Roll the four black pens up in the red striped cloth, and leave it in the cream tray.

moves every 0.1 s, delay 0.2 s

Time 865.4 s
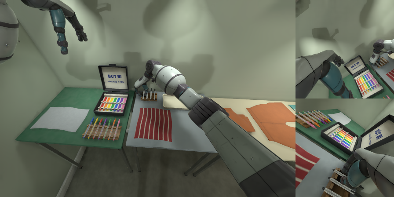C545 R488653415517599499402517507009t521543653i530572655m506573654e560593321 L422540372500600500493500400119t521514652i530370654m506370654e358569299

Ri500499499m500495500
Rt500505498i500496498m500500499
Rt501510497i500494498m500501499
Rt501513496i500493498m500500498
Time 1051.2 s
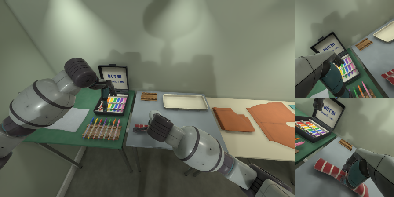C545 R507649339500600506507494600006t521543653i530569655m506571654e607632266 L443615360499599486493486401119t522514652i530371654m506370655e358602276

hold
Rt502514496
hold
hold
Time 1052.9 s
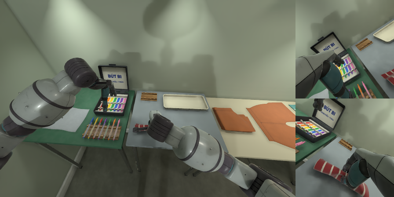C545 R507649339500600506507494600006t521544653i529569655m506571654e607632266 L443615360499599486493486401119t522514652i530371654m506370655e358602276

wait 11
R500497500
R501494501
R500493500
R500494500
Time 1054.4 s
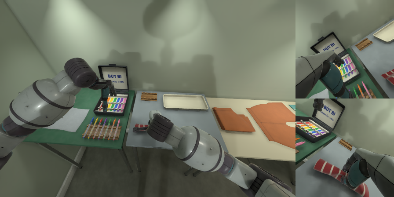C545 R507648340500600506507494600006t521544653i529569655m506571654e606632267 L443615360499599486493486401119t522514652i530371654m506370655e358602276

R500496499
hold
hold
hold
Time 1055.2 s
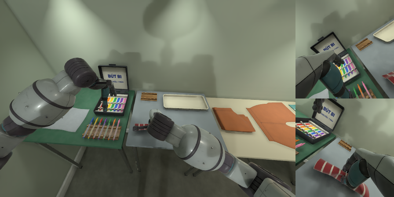C545 R507646339500600506507494600006t521544653i529569655m506571654e606632267 L443615360499599486493486401119t522514652i530371654m506370655e358602276

hold
hold
hold
hold
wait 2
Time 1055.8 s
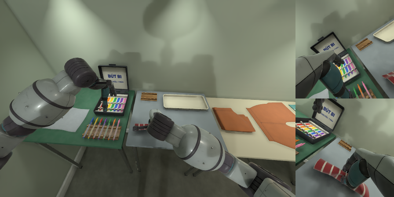C545 R507646339500600506507494600006t521544653i529569655m506571654e606632267 L443615360499599486493486401119t522514652i530371654m506370655e358602276

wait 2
R502496502
R505492504
R509486506501500499500e506492507
R512484508
R515485511
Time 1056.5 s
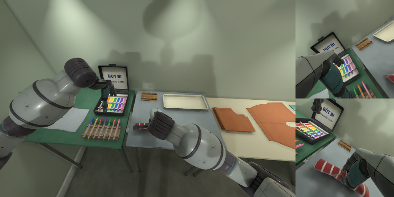C545 R508644340500600506507494600006t521544653i529569655m506571654e607630269 L443615360499599486493486401119t522514652i530371654m506370655e358602276

R517490513
R519493514
R520494515
R521494515e516488500
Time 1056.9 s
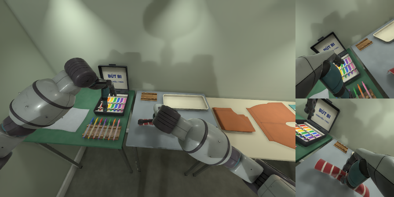C545 R514639345501600507507493599006t521544653i529569655m506571654e612627270 L443615360499599486493486401119t522514652i530371654m506370655e358602276

R522494516
R524495516499500500500
R524496515
R524496516
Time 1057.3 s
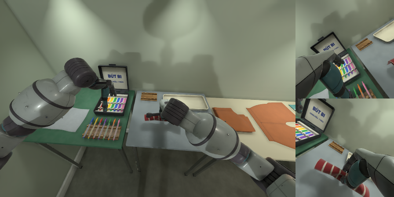C545 R523637351501600507507493600006t521544653i529569655m506571654e618622269 L443615360499599486493486401119t522514652i530371654m506370655e358602276

R524497515
R524496516e516487497
R523496516
R523496518500500500500
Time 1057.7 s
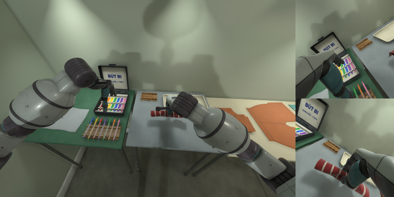C545 R533635358501600506507494600006t521544653i529569655m506571654e624618268 L443615360499599486493486401119t522514652i530371654m506370655e358602276

R522499517
R521500517
R521500517
R520500517
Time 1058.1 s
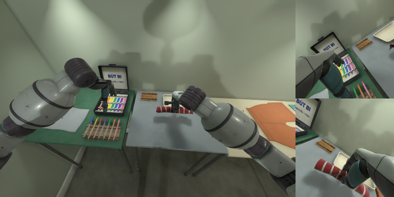C545 R543634365501600506507494600006t521544653i529569655m506571654e629614267 L443615360499599486493486401119t522514652i530371654m506370655e358602276

R520500518500499500500
R520501519
R521502520
R520502519500500501500
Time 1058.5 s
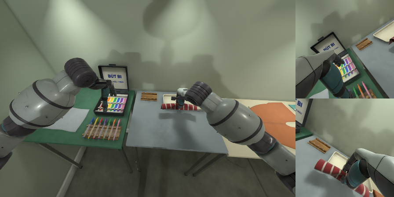C545 R551634373501600505506495600006t521544653i529569655m506571654e631611267 L443615360499599486493486401119t522514652i530371654m506370655e358602276

R520501518e506491503
R520501519500500500500
R520502520
R518502519500500500500
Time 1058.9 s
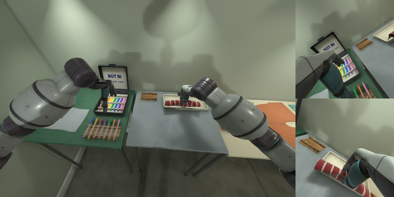C545 R559635380500600505506495600006t521544653i529569655m506571654e634608268 L443615360499599486493486401119t522514652i530371654m506370655e358602276

R516503516
R512503512500500500500
R509502509
hold
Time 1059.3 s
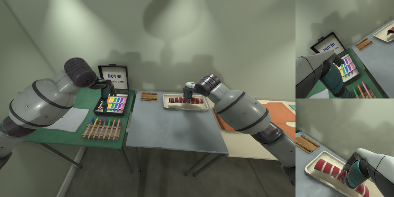C545 R566636388500600504506496600006t521544653i529569655m506571654e634606269 L443615360499599486493486401119t522514652i530371654m506370655e358602276

hold
R500500500
hold
hold
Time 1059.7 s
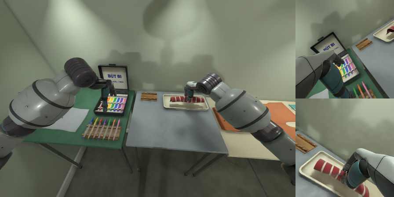C545 R568636389500600504506496600006t521544653i529569655m506571654e634606269 L443615360499599486493486401119t522514652i530371654m506370655e358602276

hold
hold
hold
hold
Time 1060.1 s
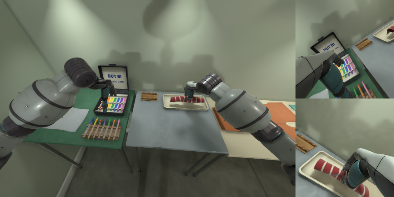C545 R568636390500600504506496600006t521544653i529569655m506571654e634606269 L443615360499599486493486401119t522514652i530371654m506370655e358602276

hold
hold
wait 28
R500501499
R500503499
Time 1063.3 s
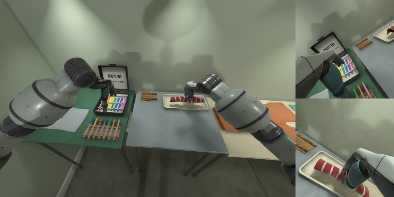C545 R568636390500600504506496600006t521544653i529569655m506571654e634606269 L443615360499599486493486401119t522514652i530371654m506370655e358602276

R500506500
R500507501
R500508501
R500507502
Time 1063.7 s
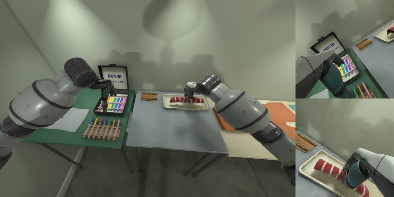C545 R568638389500600504506496600006t521544653i529569655m506571654e633607269 L443615360499599486493486401119t522514652i530371654m506370655e358602276

R500507502
R500506503
R500506505
R500506508
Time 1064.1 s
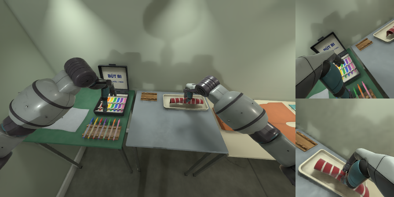C545 R568641390500600504506496600006t521544653i529569655m506571654e633608269 L443615360499599486493486401119t522514652i530371654m506370655e358602276

R500505509
R501505508
R501504508
R501504508
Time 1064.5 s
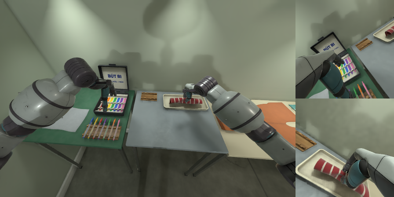C545 R568644394500600504506496600006t521544653i529569655m506571654e631609271 L443615360499599486493486401119t522514652i530371654m506370655e358602276

R501504508
R500504508
R500504508
R501504508
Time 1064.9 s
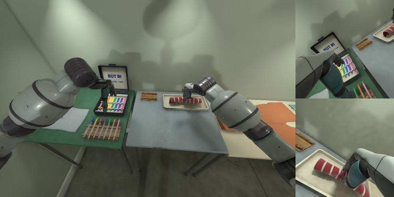C545 R568645397500600504506496600006t521544653i529569655m506571654e629609272 L443615360499599486493486401119t522514652i530371654m506370655e358602276

R501504508
R500503508
R500503507
R500503506
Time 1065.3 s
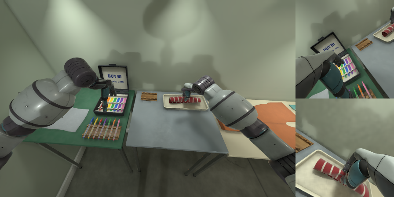C545 R569647400500600504506496600006t521544653i529569655m506571654e627610274 L443615360499599486493486401119t522514652i530371654m506370655e358602276

R501503504
R500502503
R500500502e501496502
hold
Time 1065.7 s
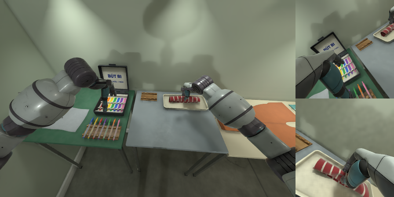C545 R569648402500600504506496600006t521544653i529569655m506571654e626610275 L443615360499599486493486401119t522514652i530371654m506370655e358602276

hold
hold
hold
hold
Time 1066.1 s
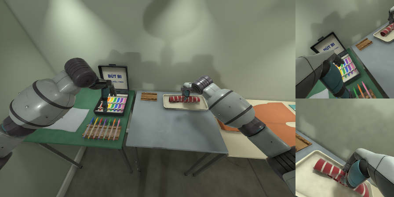C545 R569648403500600504506496600006t521544653i529569655m506571654e626609276 L443615360499599486493486401119t522514652i530371654m506370655e358602276

hold
hold
hold
hold
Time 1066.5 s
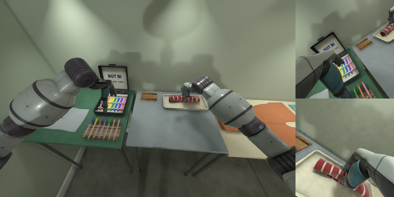C545 R569648403500600504506496600006t521544653i529569655m506571654e627609276 L443615360499599486493486401119t522514652i530371654m506370655e358602276

R500501501
R500502502
R500503503
R500504504
R500505504
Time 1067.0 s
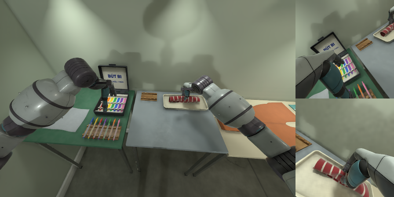C545 R569649403500600504506496600006t521544653i529569655m506571654e626609276 L443615360499599486493486401119t522514652i530371654m506370655e358602276

R500505502
R501505501
R501505500
R501504500
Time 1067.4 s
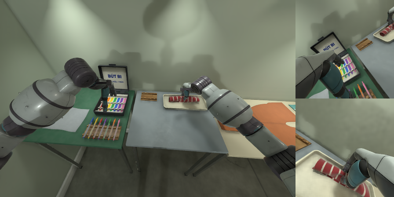C545 R569651404500600504506496600006t521544653i529569655m506571654e625610276 L443615360499599486493486401119t522514652i530371654m506370655e358602276

R500503500
hold
R500501500
hold
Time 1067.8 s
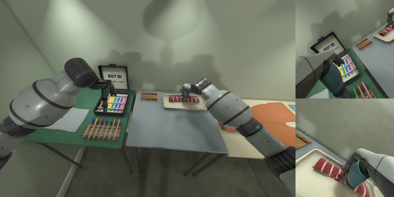C545 R569652405500600504506496600006t521544653i529569655m506571654e625610276 L443615360499599486493486401119t522514652i530371654m506370655e358602276

hold
hold
hold
hold
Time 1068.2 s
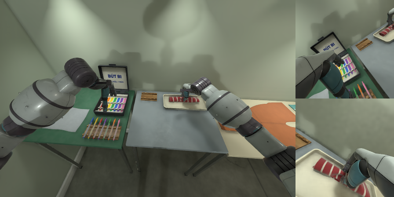C545 R569652405500600504506496600006t521544653i529569655m506571654e625610276 L443615360499599486493486401119t522514652i530371654m506370655e358602276

hold
hold
hold
hold
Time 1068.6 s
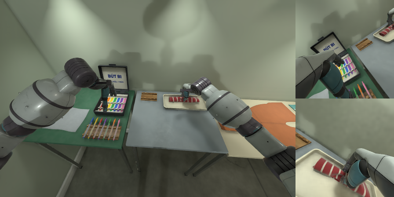C545 R569652405500600504506496600006t521544653i529569655m506571654e625610276 L443615360499599486493486401119t522514652i530371654m506370655e358602276

hold
hold
hold
hold
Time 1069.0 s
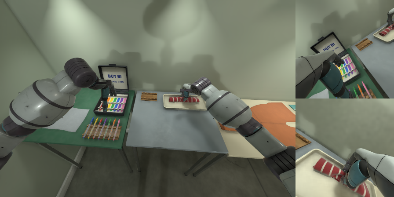C545 R569652405500600504506496600006t521544653i529569655m506571654e625610276 L443615360499599486493486401119t522514652i530371654m506370655e358602276

hold
hold
hold
hold
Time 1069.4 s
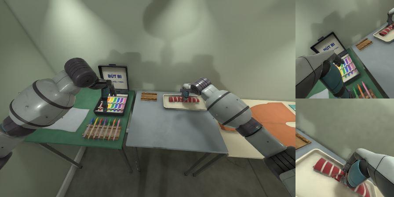C545 R569652405500600504506496600006t521544653i529569655m506571654e625610276 L443615360499599486493486401119t522514652i530371654m506370655e358602276

hold
hold
hold
hold
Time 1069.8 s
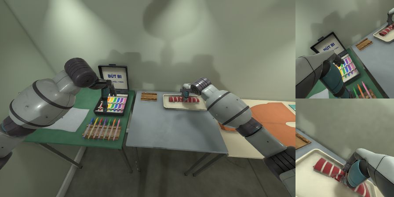C545 R569652405500600504506496600006t521544653i529569655m506571654e625610276 L443615360499599486493486401119t522514652i530371654m506370655e358602276

hold
hold
hold
hold
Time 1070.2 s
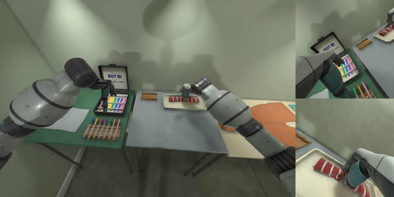C545 R569652405500600504506496600006t521544653i529569655m506571654e625610276 L443615360499599486493486401119t522514652i530371654m506370655e358602276

hold
hold
hold
hold
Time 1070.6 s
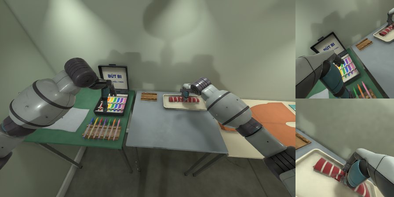C545 R569652405500600504506496600006t521544653i529569655m506571654e625610276 L443615360499599486493486401119t522514652i530371654m506370655e358602276

hold
hold
hold
hold
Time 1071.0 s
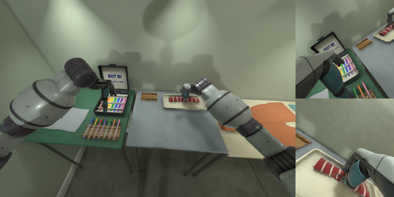C545 R569652405500600504506496600006t521544653i529569655m506571654e625610276 L443615360499599486493486401119t522514652i530371654m506370655e358602276

hold
Rt502510497i500494497m500498498
Rt501500499i501504499m499506499
Rt501491500i501512500m499512500
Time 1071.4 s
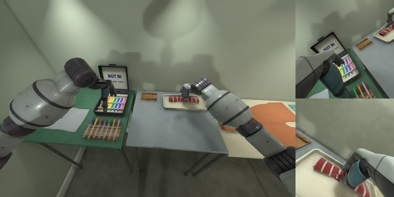C545 R569652405500600504506496600006t521544653i529569655m506571654e625610276 L443615360499599486493486401119t522514652i530371654m506370655e358602276

Rt500488501i500513501m500512501
Rt500489501i500511501
Rt500495500i500505500m500503500
Rt500499500i500501500
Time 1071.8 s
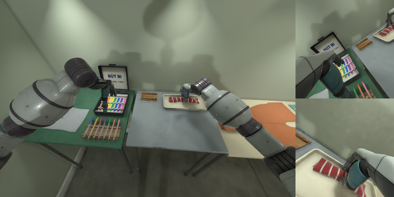C545 R569652405500600504506496600026t521535653i530581655m506582654e625610276 L443615360499599486493486401119t522514652i530371654m506370655e358602276

hold
hold
R500500499
hold
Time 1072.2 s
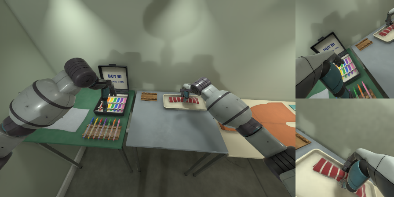C545 R569652405500600504506496600030t521533653i530583655m506583654e625610276 L443615360499599486493486401119t522514652i530371654m506370655e358602276

R500500499
R500499499
R500498499
R500498500
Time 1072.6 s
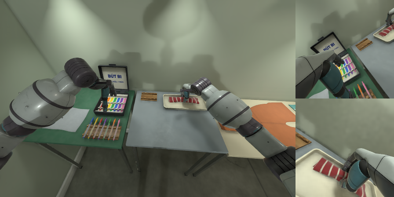C545 R569652404500600504506496600030t521533653i530583655m506583654e625611276 L443615360499599486493486401119t522514652i530371654m506370655e358602276

hold
hold
R499495500
R500490499
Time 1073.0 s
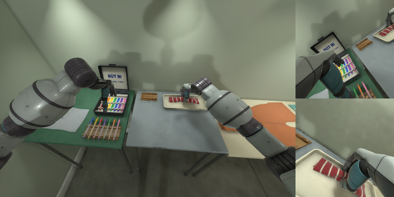C545 R569652404500600504506496600030t521533653i530583655m506583654e625610276 L443615360499599486493486401119t522514652i530371654m506370655e358602276

R500486499
R501487500
R500487500
R500488500
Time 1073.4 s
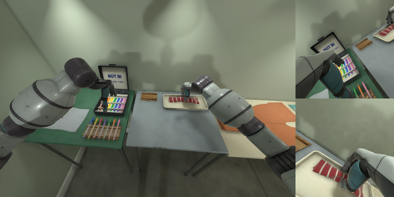C545 R569647404500600504506496600030t521533653i530583655m506583654e626609277 L443615360499599486493486401119t522514652i530371654m506370655e358602276

R500488500
R501489500
R501493499
hold
